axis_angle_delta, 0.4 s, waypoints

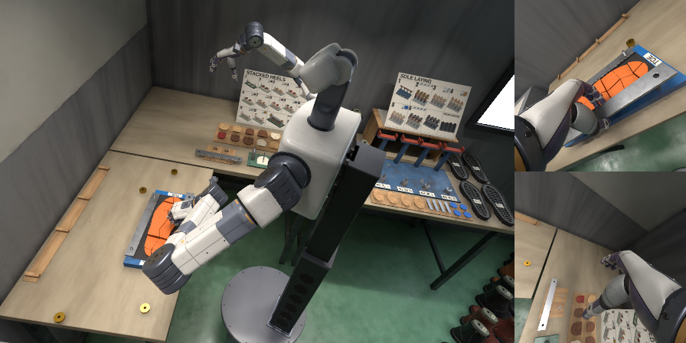R 538 -317 432, 0 0 -100, 100 0 0, 96, tips 15 -12 123, 21 106 124, 4 106 125, -13 107 122, -28 104 102. L 396 176 72, 5 2 -100, -93 -35 -5, 27, tips 16 -25 124, 23 -67 125, 6 -67 126, -10 -43 56, -22 -42 51. Camera -39 786 1066, 22 -70 -68, -89 -43 16

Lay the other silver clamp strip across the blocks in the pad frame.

right position: 0.0 0.0 0.0
left position: 0.0 0.0 -0.1; rotation: -0.65 0.29 -0.70 0.1; gripper: 1.3; thumb: 0.1 -1.6 -0.4; index: -0.1 0.7 -0.2; middle: 0.0 0.8 -0.3; ring: 0.0 0.0 0.0; little: 0.1 0.0 0.0
